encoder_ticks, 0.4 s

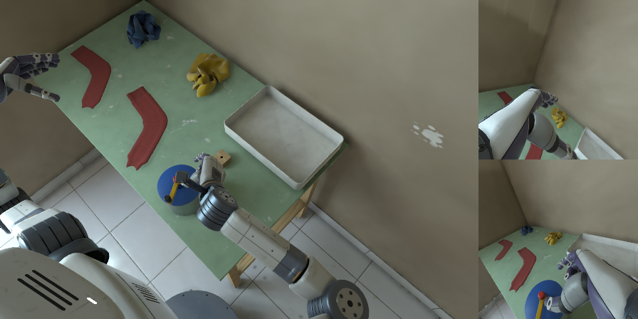R joints 68 7 -80 112 36 -60 102, 395 241 273, -25 67 -70, 94 34 0, 40, tips 15 9 125, 15 84 126, 6 44 74, -10 40 66, -21 39 59. L joints -24 51 99 124 86 -91 65, 285 550 504, 77 -42 -48, -53 -84 -10, 96, tips 15 12 123, 21 -106 124, 4 -106 125, -13 -107 122, -28 -104 102. Torso joints 750. Camera 237 -156 1064, 30 36 -88, 71 -71 -5
2818,2126,1140,3318,2461,1368,3210,40,15,9,125,15,84,126,6,44,74,-10,40,66,-21,39,59,1775,2625,3174,3458,3022,1007,2789,96,15,12,123,21,-106,124,4,-106,125,-13,-107,122,-28,-104,102,750

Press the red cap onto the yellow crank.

done
